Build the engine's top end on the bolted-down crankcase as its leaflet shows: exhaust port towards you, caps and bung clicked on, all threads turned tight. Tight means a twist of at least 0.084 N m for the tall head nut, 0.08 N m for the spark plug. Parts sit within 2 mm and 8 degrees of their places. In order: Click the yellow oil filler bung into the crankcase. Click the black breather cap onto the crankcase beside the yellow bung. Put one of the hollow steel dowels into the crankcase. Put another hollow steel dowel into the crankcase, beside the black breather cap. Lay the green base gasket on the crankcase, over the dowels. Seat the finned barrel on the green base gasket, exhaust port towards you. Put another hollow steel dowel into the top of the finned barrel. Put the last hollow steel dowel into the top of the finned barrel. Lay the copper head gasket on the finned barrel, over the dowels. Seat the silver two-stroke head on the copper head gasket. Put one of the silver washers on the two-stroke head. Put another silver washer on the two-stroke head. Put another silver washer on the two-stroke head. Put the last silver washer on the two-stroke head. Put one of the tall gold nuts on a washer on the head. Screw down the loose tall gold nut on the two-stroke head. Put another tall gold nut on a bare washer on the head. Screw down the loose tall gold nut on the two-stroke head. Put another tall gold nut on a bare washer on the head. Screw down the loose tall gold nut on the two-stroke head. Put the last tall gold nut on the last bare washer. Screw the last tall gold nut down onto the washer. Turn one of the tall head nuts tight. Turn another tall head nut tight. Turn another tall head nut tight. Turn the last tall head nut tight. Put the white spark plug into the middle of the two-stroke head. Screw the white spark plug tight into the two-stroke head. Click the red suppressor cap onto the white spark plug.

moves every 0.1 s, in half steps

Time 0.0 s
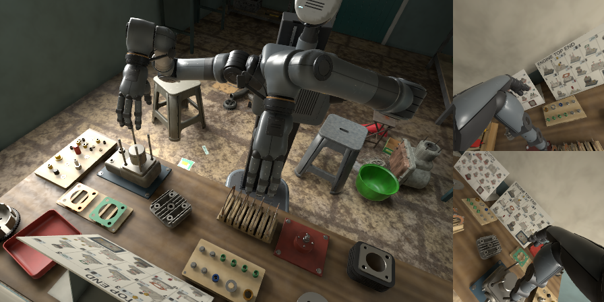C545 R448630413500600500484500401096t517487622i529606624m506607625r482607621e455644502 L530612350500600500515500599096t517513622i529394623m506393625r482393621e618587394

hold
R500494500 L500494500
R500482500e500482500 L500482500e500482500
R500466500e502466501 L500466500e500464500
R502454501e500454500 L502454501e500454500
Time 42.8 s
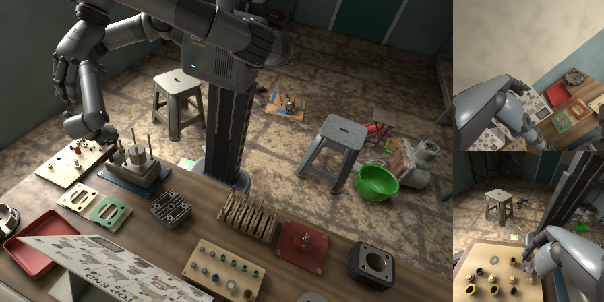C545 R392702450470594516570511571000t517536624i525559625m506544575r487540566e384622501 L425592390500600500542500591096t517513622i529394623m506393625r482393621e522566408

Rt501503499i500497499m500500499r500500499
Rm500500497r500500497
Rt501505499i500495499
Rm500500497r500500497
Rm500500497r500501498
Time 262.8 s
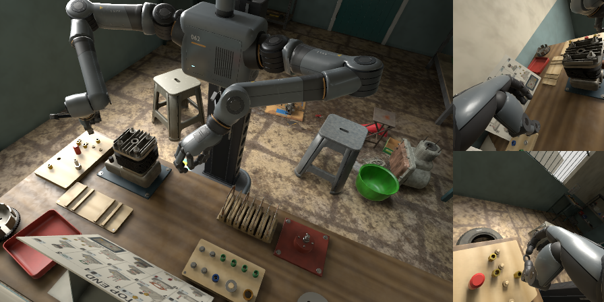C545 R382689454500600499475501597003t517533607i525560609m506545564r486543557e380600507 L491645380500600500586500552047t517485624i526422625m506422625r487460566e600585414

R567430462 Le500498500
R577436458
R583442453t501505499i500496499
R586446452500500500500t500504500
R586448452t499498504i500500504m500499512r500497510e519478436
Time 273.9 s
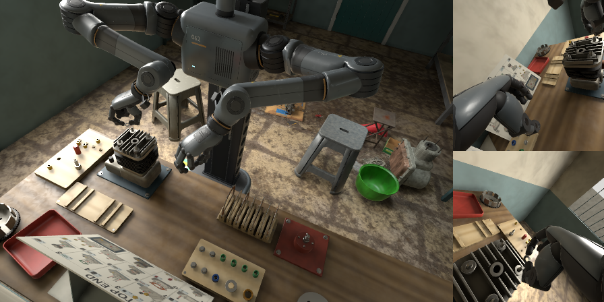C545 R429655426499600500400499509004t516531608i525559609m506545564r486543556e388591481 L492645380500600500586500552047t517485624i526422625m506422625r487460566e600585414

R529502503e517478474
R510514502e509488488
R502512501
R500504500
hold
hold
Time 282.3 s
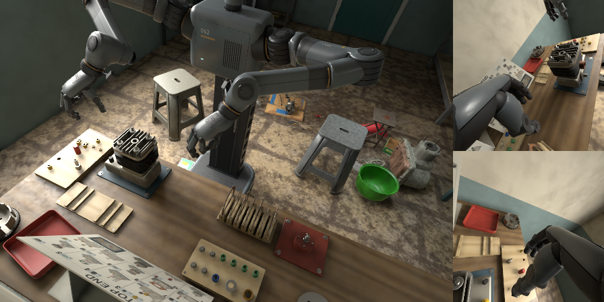C545 R396641421500600501413501451059t516494623i525568625m506571625r487540566e392576518 L498645395500600500586500552047t517485624i526422625m506422625r487460566e606585429

R373502478498450499500i500497500m500495500
R377508479498452499500t500508501i500496499m500498499 L502500501
R388520479498456499500t500502500i500498500m500499500
R407540480498462499500t500506500m500498500 L501502498
R424566485498470499500t500508499i500501500e496518483
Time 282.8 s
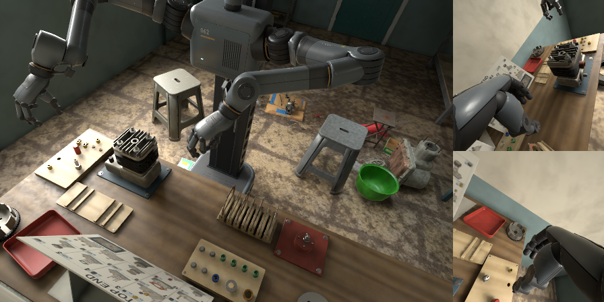C545 R366647416500600501440501420051t517499624i525566625m506567625r487540566e390580525 L499645395500600500586500552047t517485624i526422625m506422625r487460566e607585430

R442590490498478499500t500511500
R458610492498482499500t500511500
R466622493498486499500t500513500
R471624493498486499500t500514500
R474616494498488499500t500514500e502548458
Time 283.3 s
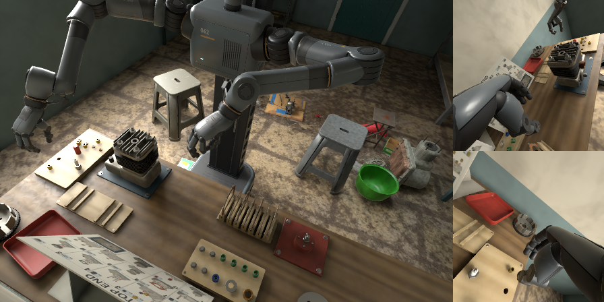C545 R355677415501600500454501411031t517518624i525566624m506566624r487540566e389591516 L499645395500600500586500552047t517485624i526422625m506422625r487460566e607585430

R483596495498492499500t501507499i500497499m500497499
R491574496498496499500t502519496i499490498m500491497r500500498
R498554499t500503500i500501500m500501500r500500501
R500534500t500506499i500499500m500499500r500499500
R500516500t499496502i501506502m500506502r500500501
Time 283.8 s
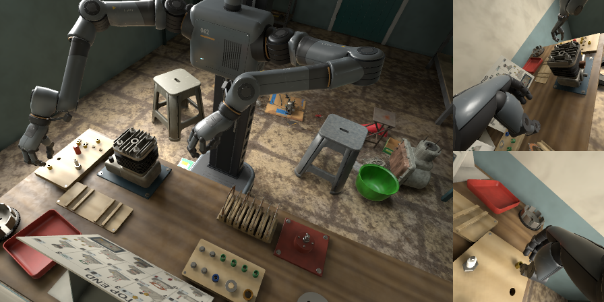C545 R352692414501600500457500410017t517530623i525563624m506563624r487540566e390600509 L499645395500600500586500552047t517485624i526422625m506422625r487460566e607585430

R503504499500500500500i500503501m500503501
hold
R500500500
R500504500
R500512500499500502500
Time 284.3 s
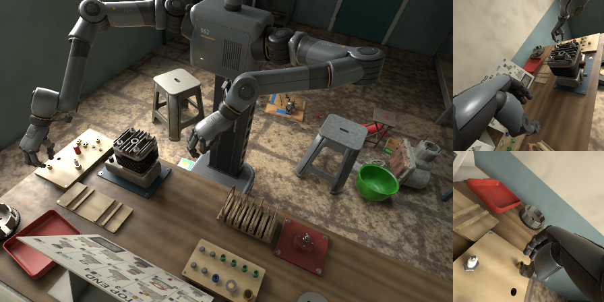C545 R353693414500600500457500410022t517528624i525566625m506566625r487540567e390600509 L499645395500600500586500552047t517485624i526422625m506422625r487460566e607585430

R500520500
R502526501499498502500
R502526501
R501522498
R500516500
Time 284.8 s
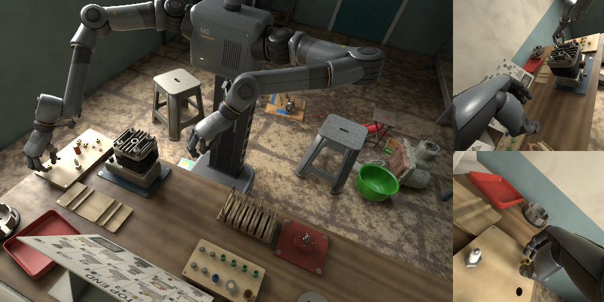C545 R353700414499600500458499409022t517528624i525566625m506566625r487540567e390605508 L499645395500600500586500552047t517485624i526422625m506422625r487460566e607585430

R500508500
hold
hold
R501500503t500503500i500498500m500498500
Rt500506500i499495500m500495500
Rt500506500
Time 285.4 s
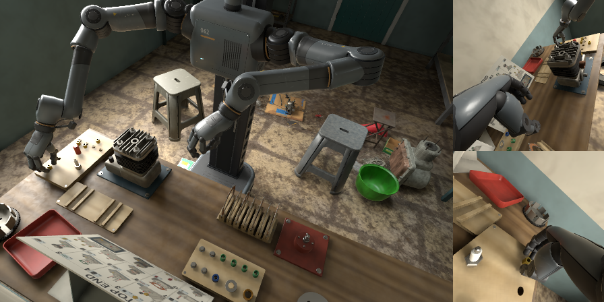C545 R353701414499600500458499409018t517530624i525564625m506564625r487540567e390605508 L499645395500600500586500552047t517485624i526422625m506422625r487460566e607585430

R499500502t500506500i499494500m500495500
Rt500505500i499494500m500495500
Rt500505500i499494500m500495500
Rt500500499i499494500m500499500
Rt501505498i500497499m500498499
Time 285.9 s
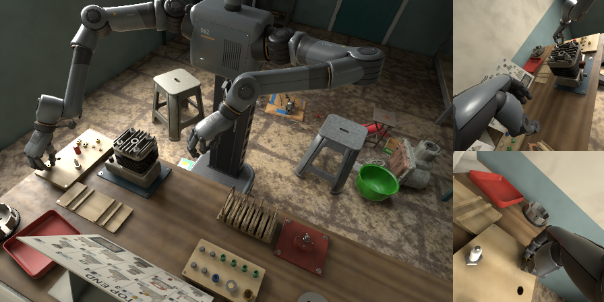C545 R353700414499600499458499409007t517535624i524557626m506559625r487540567e390605508 L499645395500600500586500552047t517485624i526422625m506422625r487460566e607585430

Rt501511496i500496497m500496497r500500497
Ri500497498m500496498
Rr500500497
Rr500500497
R502496501i500495498r500500497
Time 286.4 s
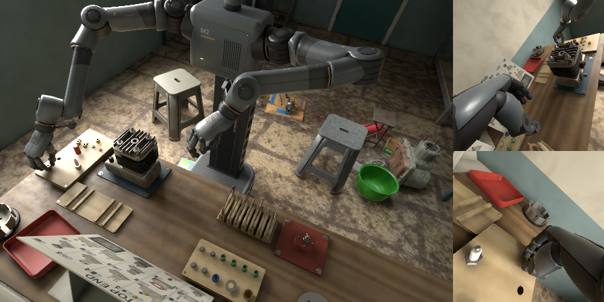C545 R353701415499600500458499409005t517537623i524557625m506559625r487540563e390605508 L499645395500600500586500552047t517485624i526422625m506422625r487460566e607585430

R502486501m500495498r500500497
R502472501500496500500
R510458502500480500500r500500497
R519450501502466501500
R523446501502458501500t501511497m500494498r500501498
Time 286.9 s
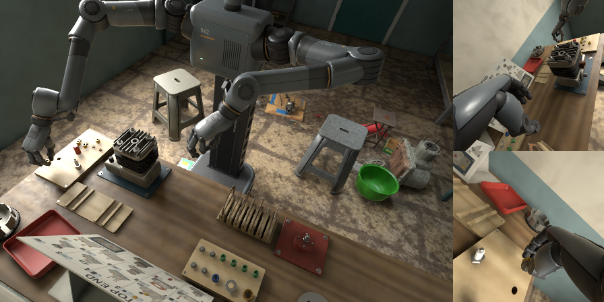C545 R354694415499600499467499406005t517537623i524557624m506559625r487540559e390598510 L498645395500600500586500552047t517485624i526422625m506422625r487460566e607585430

R530444501501452498500t502512496i500494498m500494497e494492526
R532442502501450498500r500501499e492510531
R535436505501440498500r500501499
R543426504501428498500t501512496r500501499
R552428504501424498500
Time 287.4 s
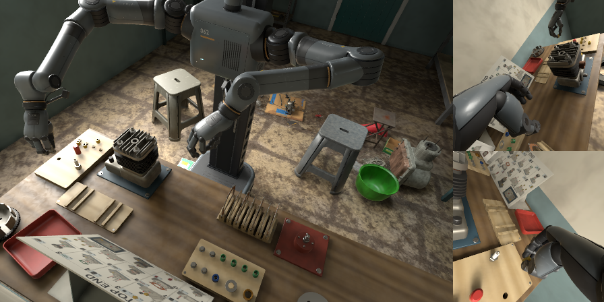C545 R364676415499600499522500403004t517537623i524557624m506559624r487542557e388598515 L498645396500600500586500552047t517485624i526422625m506422625r487460566e607585430

R559440502503424499500
R565452504503424499500e506502470
R569462506501424498500e508498464
R573470505501424498500
R579476506503424499500
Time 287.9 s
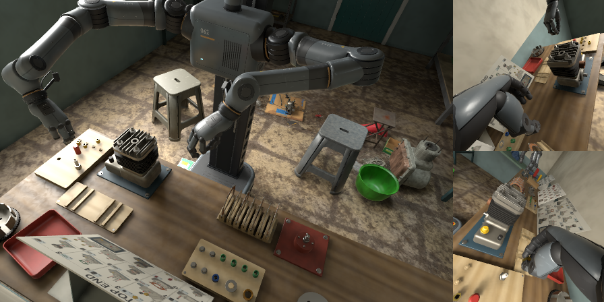C545 R380664416499600499576500435004t517537623i524557624m506559624r486542557e390598509 L499645395500600500586500552047t517485624i526422625m506422625r487460566e607585430

R581480507502424501500
R581480507502422501500e516500448
R581480507503422499500e520496444
R580480504503424499500
R582480505502424501500e526494450
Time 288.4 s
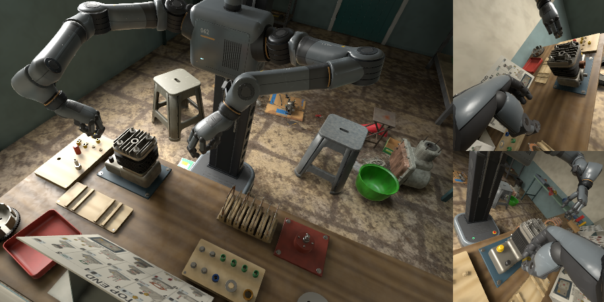C545 R404658417499600499600501509004t517537623i524557624m506559624r486542557e394598496 L499645395500600500586500552047t517485624i526422625m506422625r487460566e607585430

R581480507502424501500e528490451
R581480507504424501500e532492446
R581480507504424501500e534492451
R579482506502424501500e535492456
R580482504502424501500e541482452
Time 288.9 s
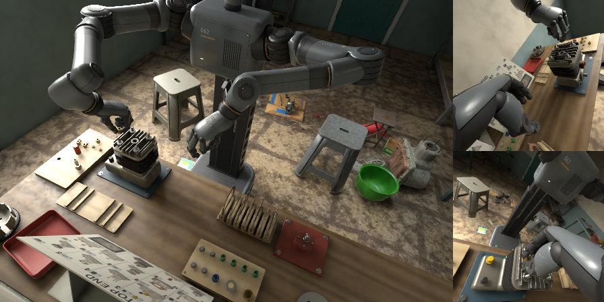C545 R424653418499600500574501568004t516537623i524557624m506559624r486542557e403596483 L499645395500600500586500552047t517485624i526422625m506422625r487460566e607585430

R579480506502426501500e546456454
R577480507502430501500e549444457
R564486506502440501500e548446465
R550492505503454499500e538466474
R527502502501474498500e519494486
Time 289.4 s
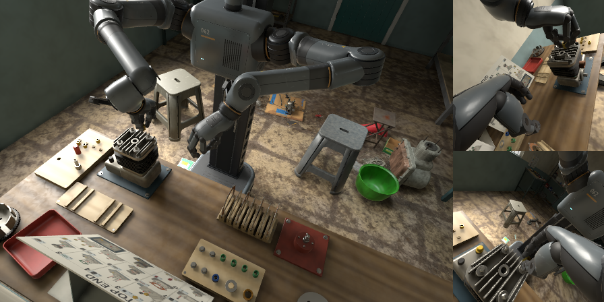C545 R446649419499600500515500599004t516537623i524557624m506559624r486542557e415584473 L499645395500600500586500552047t517485624i526422625m506422625r487460566e607585430

R511514500500488500500
R502514501
hold
hold
hold
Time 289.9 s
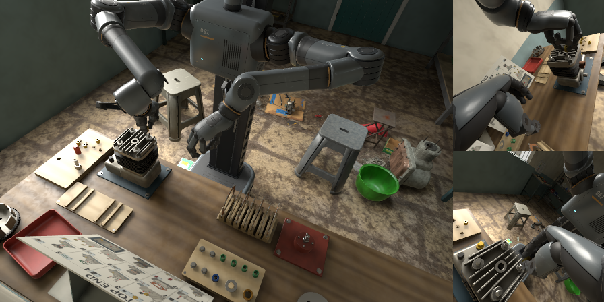C545 R447651419499600500509500600004t516537623i524557624m506559624r486542557e416585472 L499645395500600500586500552047t517485624i526422625m506422625r487460566e607585430

R500500500
R500502500
R501506498
R504510495
R504512495
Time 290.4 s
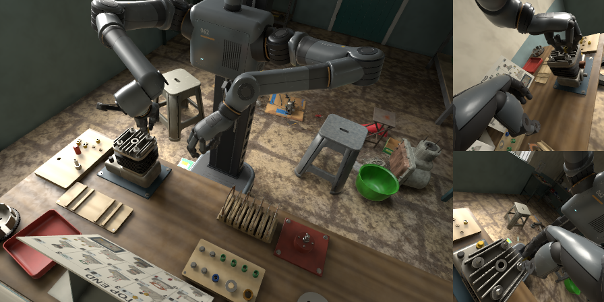C545 R447652419499600500509500600004t516537623i524557624m506559624r486542557e416586471 L498645395500600500586500552047t517485624i526422625m506422625r487460566e607585430

R504512495
R501512496
R500512500
R502512501
R502510501
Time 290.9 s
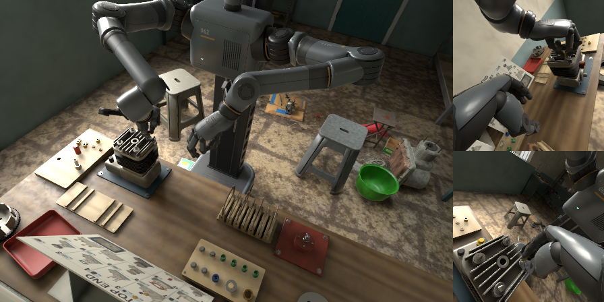C545 R448655418499600500509500600004t516537623i524557625m506558624r486542557e417588471 L499645395500600500586500552047t517485624i526422625m506422625r487460566e607585430

R502506501
hold
hold
R499504502497546497500t503514495i499492497m500494497r500501500e479500515
R499504502495592496500t503517494i499490497m500492497
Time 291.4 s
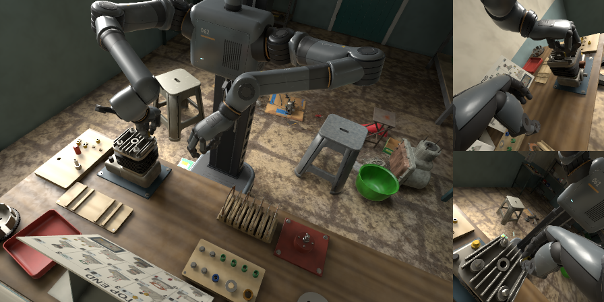C545 R447656418499600499532501595003t517538623i524557624m506558623r486543557e415588472 L499645395500600500586500552047t517485624i526422625m506422625r487460566e607585430

R499504504495610496500i499490496e446494549
R500502504496612499500t503517494
R501502503497612501500i499490496e445480568
R501502503499610504500
R504502501500612504500e461462575
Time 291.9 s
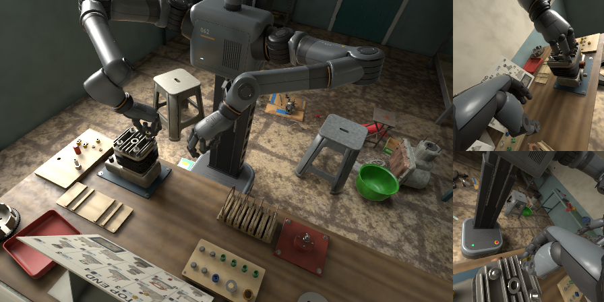C545 R447656419495600498598505520003t517537623i524557624m506557624r486543557e401583489 L499645396500600500586500552047t517485624i526422625m506422625r487460566e607585430

R504502501501610503500
R502502501501602503500e483454564
R502502501501596503500
R503502499501584503500t502519493e507442535
R503502499502572501500
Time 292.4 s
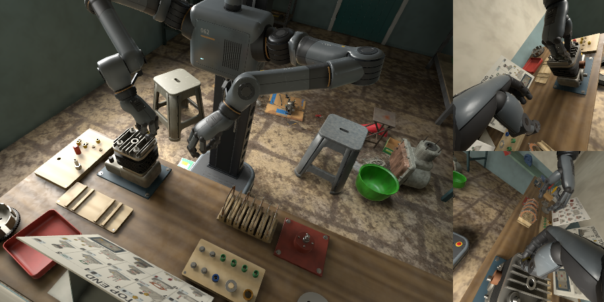C545 R448655419494600504577507437003t517537623i524556624m506557624r486543557e398570504 L499645396500600500586500552047t517485624i526422625m506422625r487460566e607585430

R503502499502564501500
R503502499501560503500
R503502499504560501500e516470502
R504502500503560499500e493510506
R504502500502560501500e475538507
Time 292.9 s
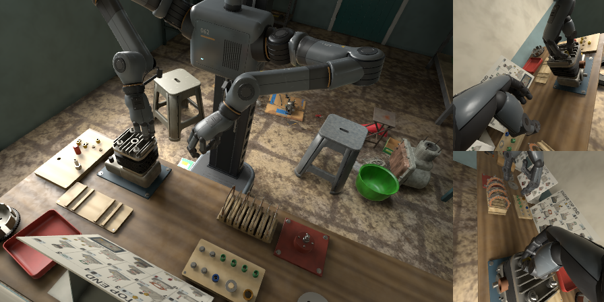C545 R448655419498600509531509405003t516536623i524556624m506557624r486543557e401562506 L498645395500600500586500552047t517485624i526422625m506422625r487460566e607585430

R504502500504566501500e480540496
R503502497504586500500
R503502497505604498500
R503502497505610498500e529492443
R503502497505610498500
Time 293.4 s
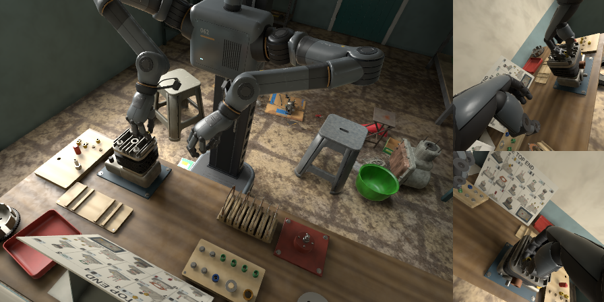C545 R448655419509599510446514417004t516537623i524556624m506557624r486543557e401567499 L498645396500600500586500552047t517485624i526422625m506422625r487460566e607585430

R501502496505610498500e546488434
R501502496506610496500
R501500498504612495500e544498442
R501502498502612494500
R501502498501610496500
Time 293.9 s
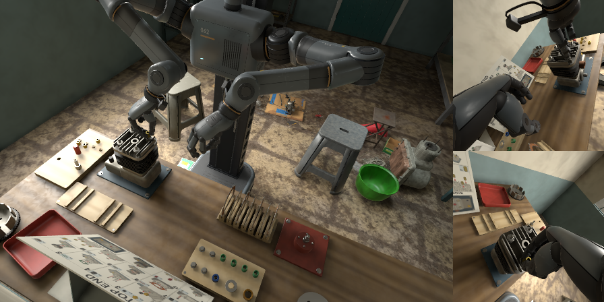C545 R448655418520598498402520505004t516536623i524556624m506558624r486543557e412566484 L499645396500600500586500552047t517485624i526422625m506422625r487460566e607585430

R503500499501598496500e529508466
R503500497500570496500e523498479
R506504500501544496500e545464485
R504504500501538498500e589420488
R503502499498538499500e605418490
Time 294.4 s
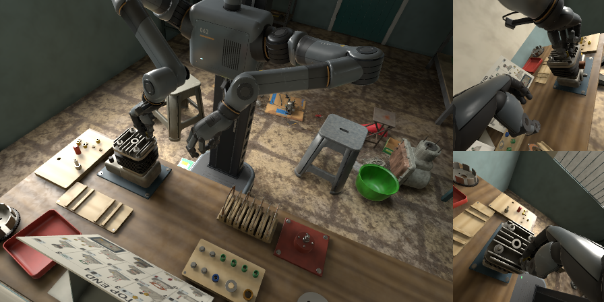C545 R448656418519598489418522553004t516537623i524556624m506558624r486543557e425558478 L498645396500600500586500552047t517485624i526422625m506422625r487460566e607585430

R503500499498538499500e597440494
R503500499498530499500e576464494
R501500498498516499500
hold
hold
hold
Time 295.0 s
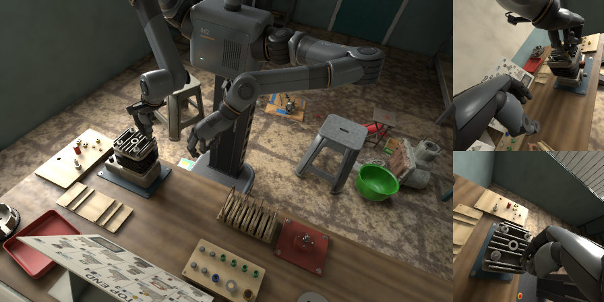C545 R449655418516597484432523569004t516537623i524557624m506558624r486543557e440549477 L499645396500600500586500552047t517485624i526422625m506422625r487460566e607585430

R500502500500500500500t502512496i500495498m500495498
R497504501500494500500t500502500i500499500m500499500
R496504500500454500500t500499500i500501500m500501500e502488512
R496504499500408500500t500499500i500502500m500502500
R499504497500386500500t500499499i500503500m500503500
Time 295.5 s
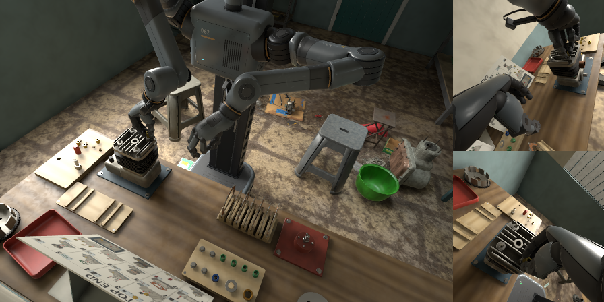C545 R449656418521598493408522532008t516534624i525558624m506559624r486543557e439547479 L499645395500600500586500552047t517485624i526422625m506422625r487460566e607585430

R501502498501382498500t500499499i500503500m500504500e477476536
R500500500499382497500t500494499i501507500m500508500r500499503
R504500501498382499500t500493499i501506500m500505500r500498506e418508545
R507500503498382499500t501493500r500497507e375546549
R502500501499384497500t500498500r500498506e378562553
